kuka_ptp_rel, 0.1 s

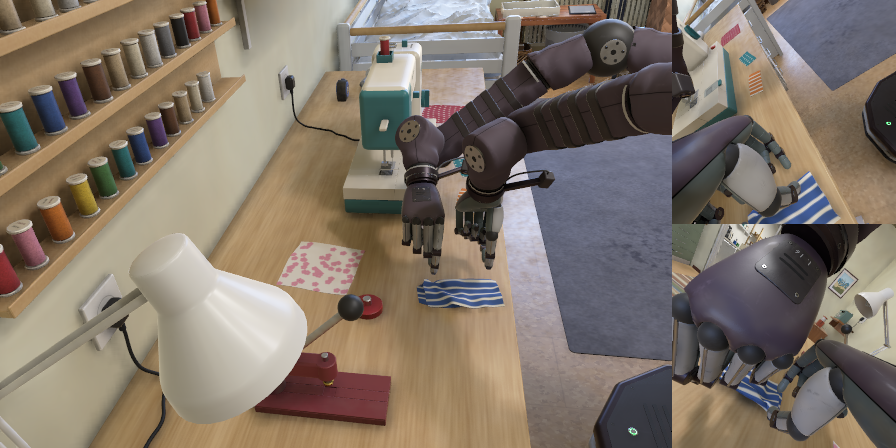R joints -6 68 -13 61 -129 -69 57, 697 29 48, -4 30 -95, -11 95 30, 9, tips 15 24 140, 15 61 141, 6 35 79, -9 33 70, -22 32 62. L joints 4 51 34 96 -41 44 -34, 598 12 52, -3 30 -95, -11 95 30, 8, tips 15 -25 139, 15 -60 140, 7 -35 77, -9 -32 70, -22 -31 62. Torso joints 461. Camera 677 841 674, 20 -81 -55, -98 -19 -8

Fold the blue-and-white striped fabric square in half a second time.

R: PTP_REL {A1 -0.51, A2 -0.73, A3 -0.42, A4 0.04, A5 -0.46, A6 -0.20, A7 0.58}
R: GRIP(24.2)
R: SET_thumb({thumb_x 0.0, thumb_y -10.2, thumb_z 0.0})
R: SET_index({index_x 0.1, index_y 10.2, index_z 0.0})
L: PTP_REL {A1 3.19, A2 -2.00, A3 2.32, A4 1.33, A5 1.44, A6 1.31, A7 -1.86}
